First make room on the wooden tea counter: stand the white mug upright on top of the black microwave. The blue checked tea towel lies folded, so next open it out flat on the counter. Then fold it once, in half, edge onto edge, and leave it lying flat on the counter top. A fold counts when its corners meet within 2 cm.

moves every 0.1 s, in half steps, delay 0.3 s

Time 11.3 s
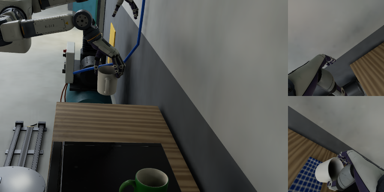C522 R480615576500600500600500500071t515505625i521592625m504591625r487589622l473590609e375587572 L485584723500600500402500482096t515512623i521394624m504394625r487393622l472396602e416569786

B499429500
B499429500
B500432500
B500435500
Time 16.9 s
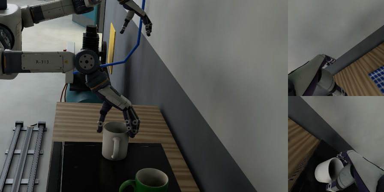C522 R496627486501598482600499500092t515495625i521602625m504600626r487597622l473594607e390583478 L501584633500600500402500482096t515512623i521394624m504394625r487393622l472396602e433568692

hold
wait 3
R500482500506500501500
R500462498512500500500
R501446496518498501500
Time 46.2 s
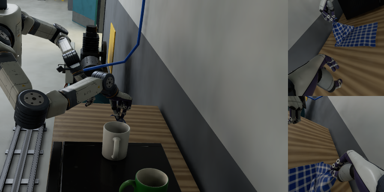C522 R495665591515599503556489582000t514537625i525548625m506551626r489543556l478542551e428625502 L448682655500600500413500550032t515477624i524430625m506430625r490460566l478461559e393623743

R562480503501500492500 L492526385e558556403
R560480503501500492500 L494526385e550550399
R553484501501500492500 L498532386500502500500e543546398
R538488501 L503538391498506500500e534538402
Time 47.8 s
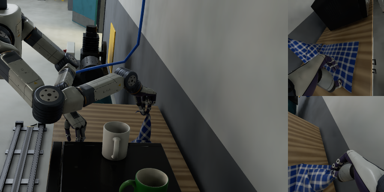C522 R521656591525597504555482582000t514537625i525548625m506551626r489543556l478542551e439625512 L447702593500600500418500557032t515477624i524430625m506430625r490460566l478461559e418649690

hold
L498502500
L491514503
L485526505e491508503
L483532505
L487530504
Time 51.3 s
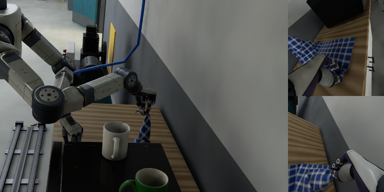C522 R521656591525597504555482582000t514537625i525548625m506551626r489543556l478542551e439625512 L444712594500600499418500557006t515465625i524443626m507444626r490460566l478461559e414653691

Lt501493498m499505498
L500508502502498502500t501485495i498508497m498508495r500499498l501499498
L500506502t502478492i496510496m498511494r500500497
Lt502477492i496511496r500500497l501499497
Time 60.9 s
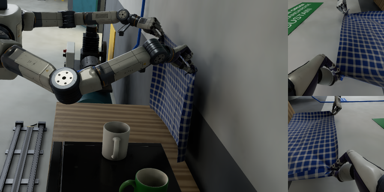C522 R557603583580558515506468594000t514538625i525548625m506552626r489543556l478542551e451611524 L533603717583554515456545578000t513463625i524452625m506448627r490457556l478458551e405601740

R424576484480482519500 L421578486518516511500
R426580483482484521500 L425584487516514511500
R428582483484484523500e470508464 L426584485516514511500
R430584483484484523500 L426586485516514511500
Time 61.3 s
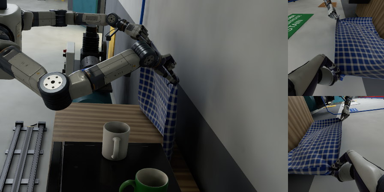C522 R543614581573567514497483598000t514538625i525548625m506552626r489543556l478542551e444613514 L518614714582556515462532587000t513463625i524452625m506448627r490457556l478458551e393602748

R430582483484486522500 L427582487517514509500
R427584485484486522500 L427584487517514509500
R429582485484486522500 L427582487517514509500
R433578486486486522500 L429578487514514511500e458500509
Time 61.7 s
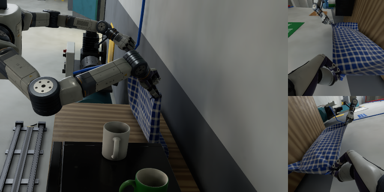C522 R526633577560579512487494599000t514538625i525548625m506552626r489543556l478542551e438615507 L501633711579560514469518594000t513463625i524452625m506448627r490457556l478458551e381605752

R440570485489488518500 L437570489513512508500e466498506
R453558488489490514500 L449558491511510508500e477496504
R467540492492492511500 L465542494507506505500e481502503
R482522497 L482520497504504503500e492502501
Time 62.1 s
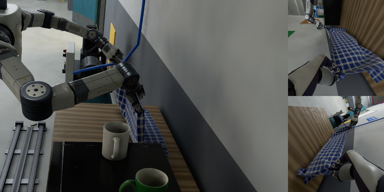C522 R511649574547588509478502598000t514538625i525548625m506552626r489543556l478542551e433618502 L487649709577563514478505597000t513463625i524452625m506448627r490457556l478458551e372606755

hold
R500500500500500502500 L500500500
hold
L500500500
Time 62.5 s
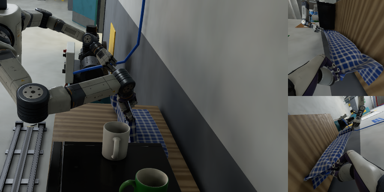C522 R505657573541591507473505596000t514538625i525548625m506552626r489543556l478542551e430619500 L480657708576564514482500598000t513463625i524452625m506448627r490457556l478458551e368606755

hold
hold
hold
hold
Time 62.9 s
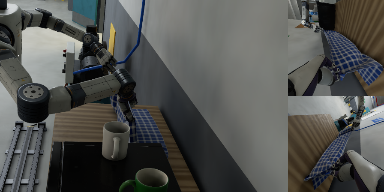C522 R505657573540591507473504596000t514538625i525548625m506552626r489543556l478542551e430619501 L480657708575564514482500598000t513463625i524452625m506448627r490457556l478458551e368606755

hold
hold
R490488498498494502500 L490488498502500502500
R481474495495490505500 L480476498504502503500
R473460491493486507500 L472464499506504503500
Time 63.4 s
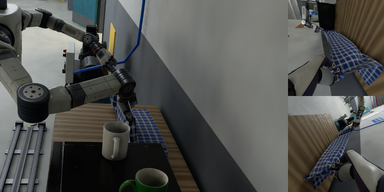C522 R505657573540591507473504596000t514538625i525548625m506552626r489543556l478542551e430619501 L480657708575564514482500598000t513463625i524452625m506448627r490457556l478458551e368606755

R469456490493484507500 L466458496507506505500
R469454490493482507500 L466454496507506505500
R471458491490482508500 L468458496505506505500
R477466492493486507500 L474466497504506503500
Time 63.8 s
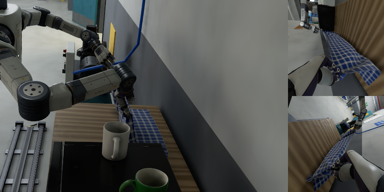C522 R502652572537593507467506594000t514538625i525548625m506552626r489543556l478542551e431617500 L477653708575565514483498599000t513463625i524452625m506448627r490457556l478458551e365604756

R483476495495490505500 L482476499504504503500
R491486496 L490486500
R496494499
hold
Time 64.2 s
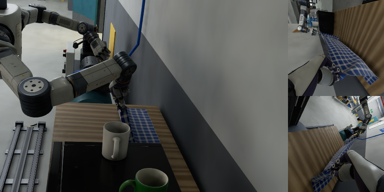C522 R495643570532595506455510589000t514538625i525548625m506552626r489543556l478542551e432614500 L470644707573567513488493599000t513463625i524452625m506448627r490457556l478458551e360601757

hold
hold
hold
hold
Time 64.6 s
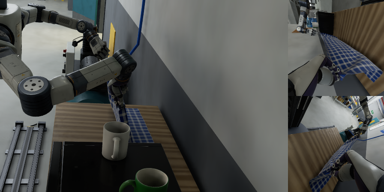C522 R494642570531595506454510588000t514538625i525548625m506552626r489543556l478542551e432613500 L469643707573567514489492599000t513463625i524452625m506448627r490457556l478458551e359600757

hold
hold
hold
hold
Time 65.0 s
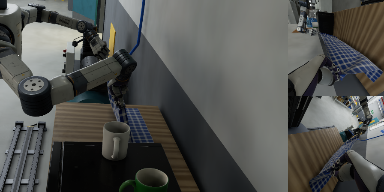C522 R494642570531595506454510588000t514538625i525548625m506552626r489543556l478542551e432613500 L469643707573567514489492599000t513463625i524452625m506448627r490457556l478458551e359600757

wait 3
R498504500500498502500 L498502500
R486518498497494504500 L486518498504504503500
R473538493495490507500e490502490 L470538495507508505500
R455558488494486509500 L455558492511512508500
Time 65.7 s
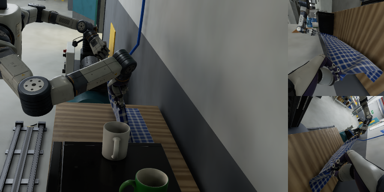C522 R494642570531595506454510588000t514538625i525548625m506552626r489543556l478542551e432613500 L469643707573567514489492599000t513463625i524452625m506448627r490457556l478458551e359600757

R446572486494482513500 L445572490512516510500
R437582487491478515500 L437580489514518513500
R437586487491478515500 L435584488514518515500
R437588487494480513500 L437584489513518517500
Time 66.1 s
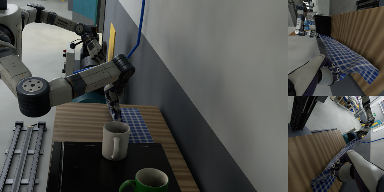C522 R489649569526596505448510585000t514538625i525548625m506551626r489543556l478542551e430614499 L464650706572569513494488599000t513463625i524452625m506448627r490457556l478458551e357601757

R440586485494482513500 L439584489513520519500
R438588485494484513500 L439584487512520522500
R438588485496486511500 L439586489512520524500
R440588485496488511500e481516493 L441584489509520528500e523514498
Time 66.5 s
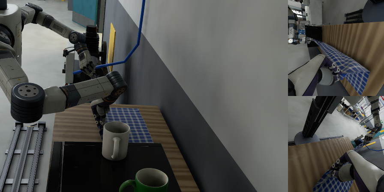C522 R478664567517598503437509577000t514538625i525548625m506551626r489543556l478542551e426618497 L452665704567573512506479598000t513463625i524452625m506448627r490457556l478458551e354601757

R441586488498490510500e485516495 L441582489509520530500e529516497
R447576489498490510500 L451570491507518528500
R455564490499492508500 L457560492504518525500
R463554491499494506500 L463548493502516525500
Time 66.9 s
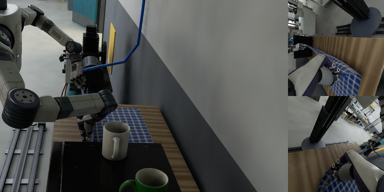C522 R463685564507600501427505569000t514538625i525548625m506551626r489543556l478542551e422623495 L438685702555583509526473593000t513463625i524452625m506448627r490457556l478458551e356605757

R465550492499496504500 L467542494502514525500
R469544492500496502500 L470536495502512525500
R471540493500496502500 L472532495500510522500
R471534493 L475526493498508520500
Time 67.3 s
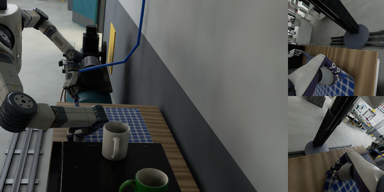C522 R453699562502600500423501564000t514538625i525548625m506551626r489543556l478542551e419626495 L428698700540592506543476587000t513463625i524452625m506448627r490457556l478458551e362609756

R473528493500498502500 L476522496499506518500
R474524495 L478518496500504514500
R480520496500498500500 L480514496500504512500
R486514498 L488508498499502508500
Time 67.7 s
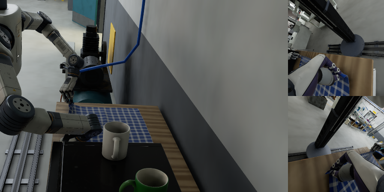C522 R447707560500600500422500562000t514538625i525548625m506551626r489543556l478542551e417628495 L421705699525597504552483583000t512463625i524453625m506448627r490457556l478458551e367613754

hold
hold
L500500500
hold
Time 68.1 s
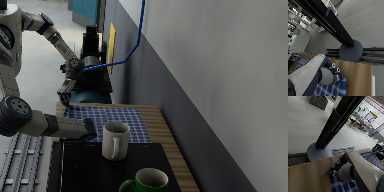C522 R442711560500600500421500561000t514538625i525548625m506551626r489543556l478542551e415629494 L417708699517598503556488582000t512463625i524453625m506448627r490457556l478458551e369614754

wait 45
R500500498 L498502500501500496500
L494502501501500492500
L491502503502500488500
R498500498 L489502502502500488500
L491504503504500489500
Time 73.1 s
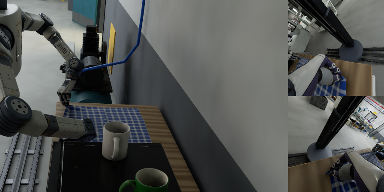C522 R442711560500600500421500561000t514538625i525548625m506551626r489543556l478542551e415629494 L417708699519598503556487582000t513463625i524453625m506448627r490457556l478458551e369614754

R499500496 L493504503504500489500
L494502501502500488500
L492502501502500488500
R500500498 L491502503502500488500
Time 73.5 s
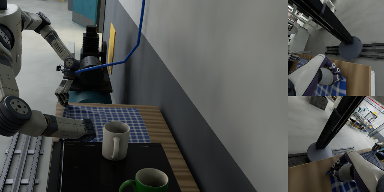C522 R442711559500600500421500561000t514538625i525548625m506551626r489543556l478542551e415629494 L416708699527596505554480582000t513463625i524453625m506448627r490457556l478458551e365613755

L491502503502500488500
L491502503502500490500
R498502498 L493502503502500490500
L496502501
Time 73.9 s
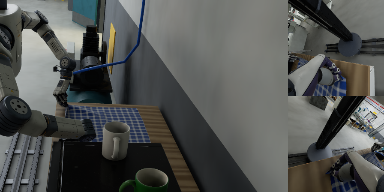C522 R442711559500600500421500561000t514538625i525548625m506551626r489543556l478542551e415629494 L414709700535594506552475581000t513463625i524453625m506448627r490457556l478458551e361612755

R500500498
hold
hold
hold
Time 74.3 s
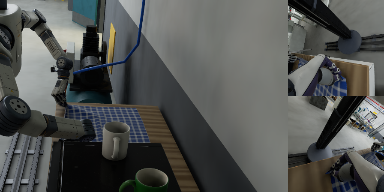C522 R442711558500600500421500561000t514538625i525548625m506551626r489543556l478542551e414629493 L414709700540591507551471581000t513463625i524452625m506448627r490457556l478458551e358610756

hold
Rt503518493i497493497m500493496r500500501 Lt504480493i497507497m500510494r500500501
Rt502506497i500506501m500503498r500499502l501499503 Lt503491496i499498500m501501496r500502503l501501503
Rt501490499i500516502m500516500r501498506l501497505 Lt503504499i501486501m500490498r500501505l501503505
Rt501484499i500523500m500520500r501497506l501498507 Lt503510499i501483501m499487499r500502505l501502507
Rt501482501i500520499m500517501r500499507 Lt502512500i500482499m499487500
Rt500490500i499512498m500508500l500500503 Lt500508500i500491499m500493500r500500502l500500504
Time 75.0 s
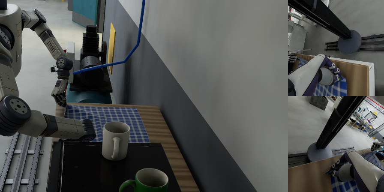C522 R442711558500600500421500561000t514537625i524549625m507552625r490542557l478541552e415629493 L413709700540591507551471581000t512463625i523452625m507447626r490458557l478459552e358610756

Rt500497500i499504500m500502500r500500502l500500502 Lt500502500i500497500m500498500r500500502l500500502
Rr500500501 Lr500500502
Lr500500502
Lr500500502
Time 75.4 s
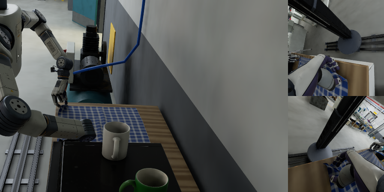C522 R442711558500600500421500561036t515521624i524572625m506572625r490540565l479539559e415629493 L414709700540591507551471581025t515473624i524433625m506433625r490459562l479461559e358610756

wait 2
R500478500 L500480500
R498458500 L500464498500498500500i500501500
R500458500 L505464495496484501500t500494499i499504499m500503499l501500499
R500474502 L507478493491466505500t501488497i499507498m500506498r500500497l501500497
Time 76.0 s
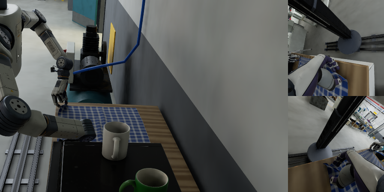C522 R442711558500600500421500561037t515521624i523573626m506572625r490540566l479539560e415629493 L414709700540591507551471581024t515473624i524433626m506433625r490459565l478461560e358610756

R500486500 L511490494488454508500t500498500i500501500m500501500r500500501l501500500
R500494500 L514498492486448510500t500496499i500502500m500502500r500500499l500500499
R500498500 L514500492486446510500t499504501i500498501m500499501r500500502l500500501
R500498500500502500500 L512500492486446508500t499505501i500498500m500499501l500500501
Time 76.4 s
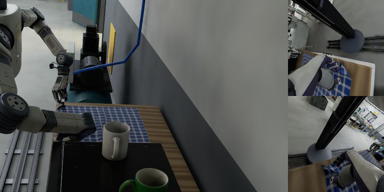C522 R442705558500600500421500561037t515521624i523573626m506572625r490540566l479539560e414626492 L414703700539592509545473585019t515470624i523436625m506435624r490459565l479461559e355608756

L511500494486446508500
L511500494486446508500t500503501i500499500
L511500494486446508500
R500498500 L512500492486446508500
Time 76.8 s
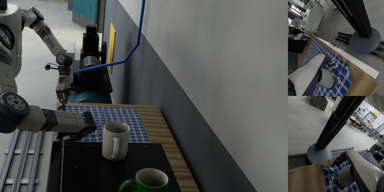C522 R442703558500600500421500562037t515521624i523573626m506572625r490540566l479539560e414625491 L416703698527595513508485598016t515468623i523437625m506436625r490460565l479461559e354608756

R500498500500502500500 L511500494486446510500e502496500
L513500494486446510500
R500498500 L513500494486446508500
L511502494486446508500
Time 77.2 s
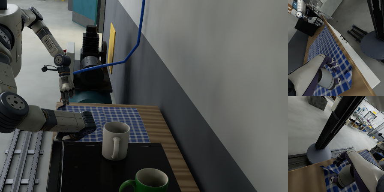C522 R442703558500600500422500562037t515521624i523573626m506572625r490540566l479539560e414625491 L418703697518598512476492597020t515471624i523436625m506436625r490459566l479461560e353608756

L511500496486448508500
R500498500498502500500 L509500495488452508500
L507500495491464506500
L507500497493474503500
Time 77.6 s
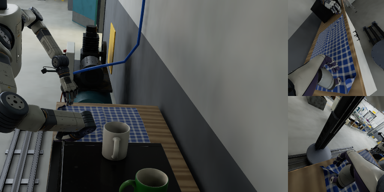C522 R442703558500600500422500563037t515521624i523573626m506572625r490540566l479539560e413624491 L420703695506600506438499579020t515471624i523436625m506436625r490459566l479461560e353608756

L504500499498486502500
hold
hold
hold
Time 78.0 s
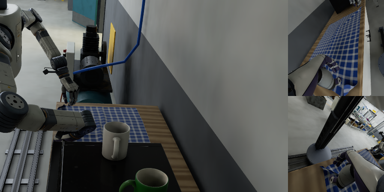C522 R442702558500600499423500564037t515521624i523573626m506572625r490540566l479539560e413624491 L422703694501600500420500559020t515471624i523436625m506436625r490459566l479461560e352610756

L491516506
L480528511498498500500
L468528519
L463516524
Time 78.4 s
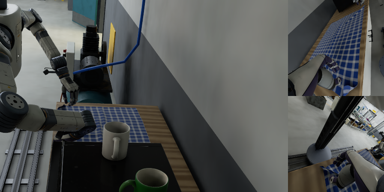C522 R442702558500600499423500564037t515521624i523573626m506572625r490540566l479539560e413624491 L422703694500600500418500557020t515471624i523436625m506436625r490459566l479461560e352610756

L464512522
L471514517
L477516516
L481516515
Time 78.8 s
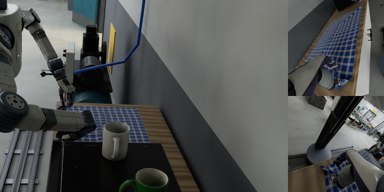C522 R442702558500600499423500564037t515521624i523573626m506572625r490540566l479539560e413624491 L417708697500600500418501557020t515471624i523436625m506436625r490459566l479461560e349609756

L488510508
hold
L498500500
hold
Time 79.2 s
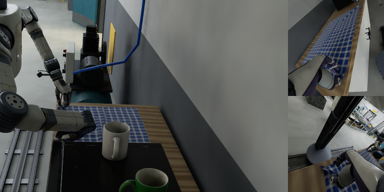C522 R442702558500600499423500564037t515521624i523573626m506572625r490540566l479539560e413624491 L411711701500600500418501557020t515471624i523436625m506436625r490459566l479461560e347607756

hold
hold
L500502500
hold
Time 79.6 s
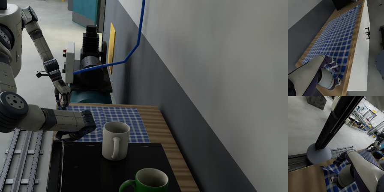C522 R442702558500600499423500564037t515521624i523573626m506572625r490540566l479539560e413624491 L411711701500600500418501557020t515471624i523436625m506436625r490459566l479461560e347607756

L500504500
L500504500
L500506500
hold
L500504500
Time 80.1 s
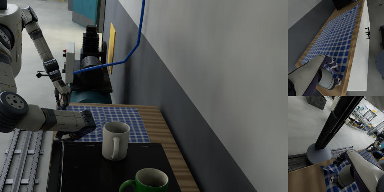C522 R442702558500600499423500564037t515521624i523573626m506572625r490540566l479539560e413624491 L411712701500600500418501557020t515471624i523436625m506436625r490459566l479461560e347607756

hold
hold
L500488502
L499474504t501506500i501493500m501493500
L495468507t500508500i500491500m500492500
